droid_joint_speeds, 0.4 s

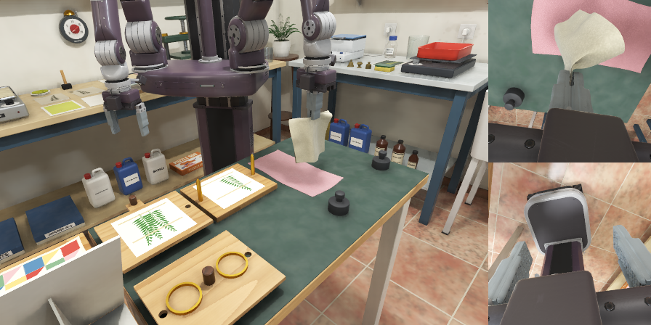R joints -14 9 40 115 0 16 14, 328 -121 160, 0 0 -100, 0 -100 0, 94. L joints 55 30 -10 143 -1 17 -87, 221 416 200, 0 0 -100, -54 -84 0, 3. Torso joints 775. Base. Camera 1038 473 490, -83 -28 -48, -29 96 -5

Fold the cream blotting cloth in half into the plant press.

[0.00, 0.00, 0.00, 0.00, 0.00, 0.00, 0.00, 0.00, -0.23, 0.05, 0.00, -0.11, 0.00, 0.06, 0.24, 0.95, 0.000, 0.000, 0.000, 0.000]
